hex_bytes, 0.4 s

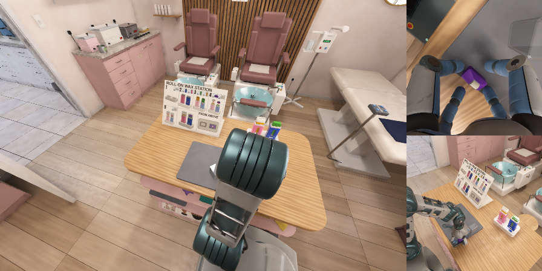R 167 677 311, 0 100 0, 32 0 95, 56, tips 0 -37 158, 38 0 158, 0 38 157, -38 0 157. Base. Camera 1566, 0 74 67, 100 0 0

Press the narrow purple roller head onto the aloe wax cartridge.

800800800800800800CC380089C7FB7668007FB8007687FE8948007FB800800800
